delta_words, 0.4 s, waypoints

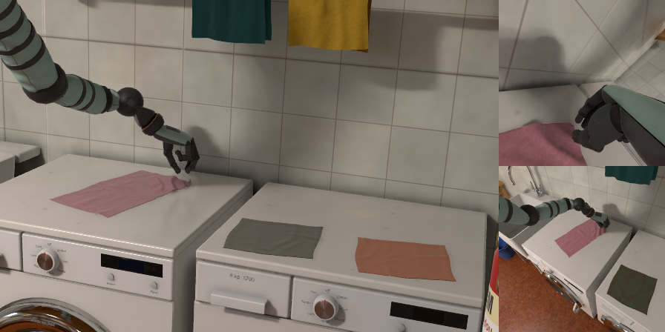R -153 572 1943, 16 99 4, 97 -17 20, 10, tips 15 34 124, 22 60 125, 5 59 125, -11 40 66, -27 38 60. Base. Camera 621, 1 28 96, 100 -5 0

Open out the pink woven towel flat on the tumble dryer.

R right 2 down 33 away 1 cw 2 close 10t500506500i500494500m500493500r500500499l500501500 B499500500
